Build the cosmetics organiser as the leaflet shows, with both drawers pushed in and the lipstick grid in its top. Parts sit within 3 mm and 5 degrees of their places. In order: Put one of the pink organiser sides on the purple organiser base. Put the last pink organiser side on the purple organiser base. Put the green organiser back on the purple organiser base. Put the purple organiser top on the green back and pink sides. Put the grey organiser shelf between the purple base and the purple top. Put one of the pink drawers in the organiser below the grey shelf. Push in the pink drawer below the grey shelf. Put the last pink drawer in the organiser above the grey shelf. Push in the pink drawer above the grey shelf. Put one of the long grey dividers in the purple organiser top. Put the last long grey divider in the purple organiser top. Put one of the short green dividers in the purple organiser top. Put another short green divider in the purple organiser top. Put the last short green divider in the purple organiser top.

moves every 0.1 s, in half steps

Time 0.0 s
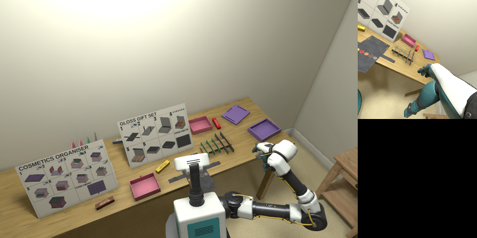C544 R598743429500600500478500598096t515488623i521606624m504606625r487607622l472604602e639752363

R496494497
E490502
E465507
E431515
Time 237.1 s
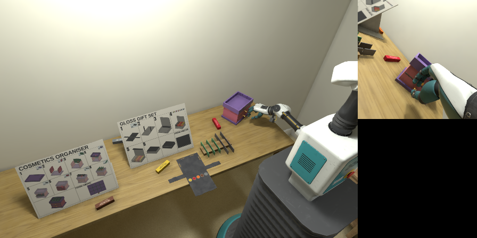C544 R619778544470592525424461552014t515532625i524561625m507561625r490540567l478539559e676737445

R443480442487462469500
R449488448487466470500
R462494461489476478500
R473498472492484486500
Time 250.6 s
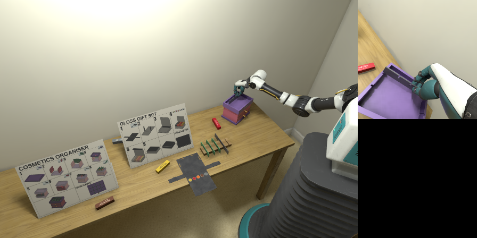C544 R601759581496600503429495571000t515541625i524553625m506553626r490543556l478542551e674721503

R501498496
R504498493
R507498492
R506498494
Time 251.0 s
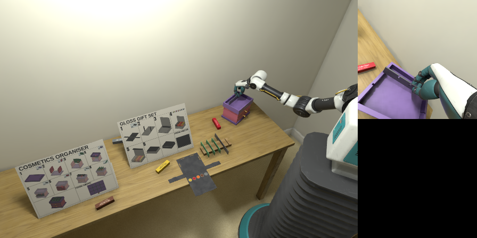C544 R602760580496600503429495571000t515541625i524553625m506554626r490543556l478542551e675722502

R503500497
R498498499t502517494m500490495
R496498501
R497496501
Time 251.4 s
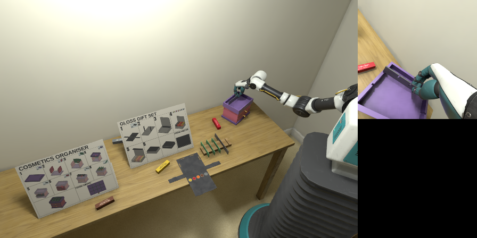C544 R602760580496600503429495571000t515540625i524553625m507553626r490543556l478542551e674722502

R499498502
R502498501
R503496497503500499500
R506496494
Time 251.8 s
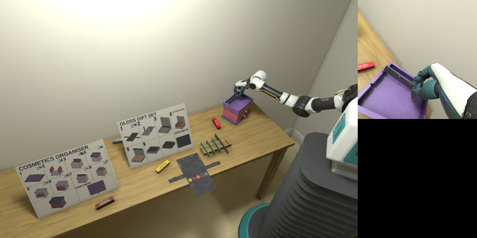C544 R602760581497600504429495571000t516540625i524553625m508553626r490543556l478542551e674721502

hold
R504498495501500498500
R501498496
R499498497503500499500
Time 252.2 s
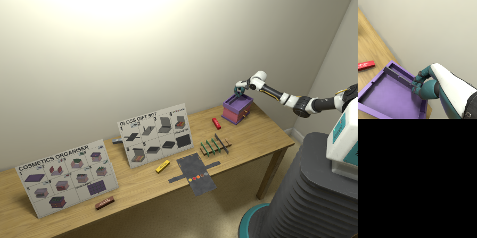C544 R602761580498600504429495571000t516540625i524553625m508553626r490543556l478542551e674722502

R498498499
R499498497
hold
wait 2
R499498496
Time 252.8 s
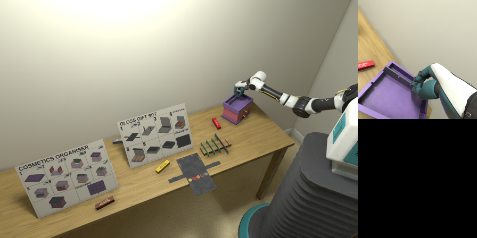C544 R602761581498600505429495570000t516540625i524553625m508553626r490543556l478542551e674722502

R498502495t502518493
R498506495
R498506495
R498506495
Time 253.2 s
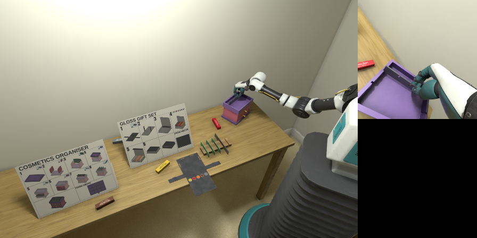C544 R602763581498600505429495571000t515540625i524553625m508553626r490543556l478542551e673722501

R499508496
R499508496
R499508496
R499508496
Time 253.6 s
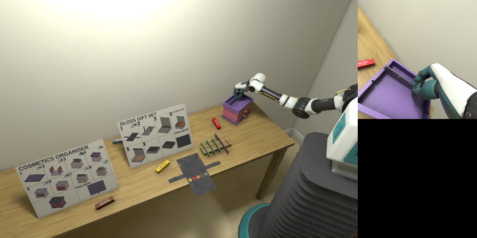C544 R602764581498600505429495571000t515540625i524553625m508553626r490543556l478542551e673723501

R499506496
hold
hold
R499500496t501509497i499496499m499495498
R499502496t500499500i500499500m500499500
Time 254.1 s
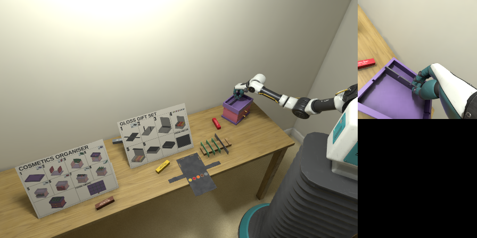C544 R602766580498600505429495570000t515540625i524553625m508553626r490543556l478542551e673723501

R499500496t500498500i500502500m500502500
R500496494t500496500i500504500m500504500
R501476496t500493499i501509500m500509499r500499502l500499501
R498454493500498500500i500508500m499507499r500498504l501497503
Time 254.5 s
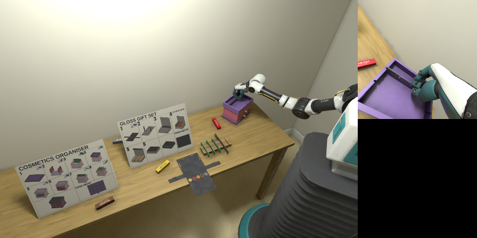C544 R601765580498600505429495571008t515535625i525558625m508558626r490543557l478541551e673723501

R486446472500486500500t500496500i499503501m499504500r500499503l500499504
R473452444498474499500t500499500i499500500r500499506l501499503
R462470419499464497500l501500505
R456484407499458497500r500499505
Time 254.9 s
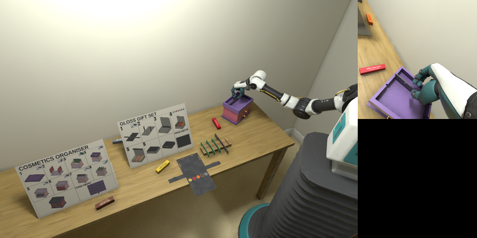C544 R596756571498600504419496558015t515532624i524561625m507562625r490541563l479539556e674724500

R451504401497456497500m500499500r500500502l500500504
R451516401496456499500r500500502l500500502
R453524404496458499500
R456528405498458499500
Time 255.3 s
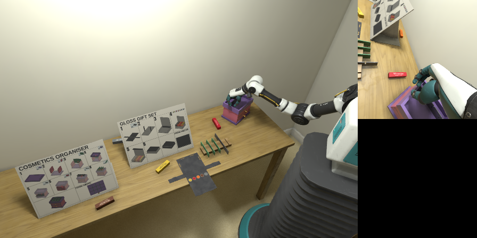C544 R586759551498600502405498531014t515532624i524561625m507561625r490540566l479539560e669728492

R456528407498458499500
R454532404498458499500
R455536409499458497500
R455542409499460497500
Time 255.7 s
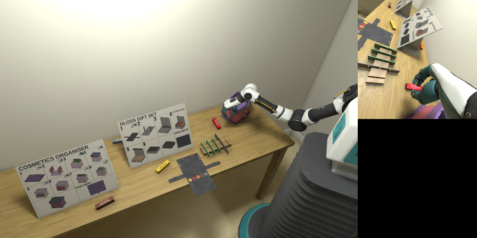C544 R577767531499600501400499501014t515532624i524561625m507561625r490540566l479539560e662731483

R458546414498462499500
R459552414498464499500
R464554420500464500500
R468548428500468500500
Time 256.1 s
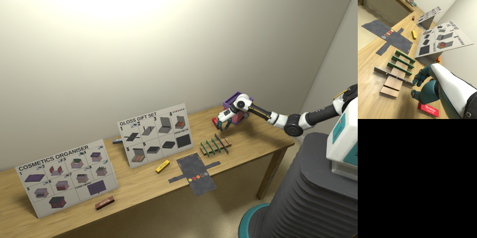C544 R568778514500600500403500475014t515532624i524561625m507561625r490540566l479539560e654731475

R475536443500476500500
R483522458500484500500
R491510478
hold
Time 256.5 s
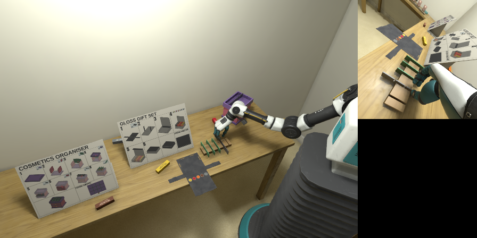C544 R564784506500600500407500462014t515532624i524561625m507561625r490540566l479539560e649730471

R501496498
hold
hold
R501518496
R499538496
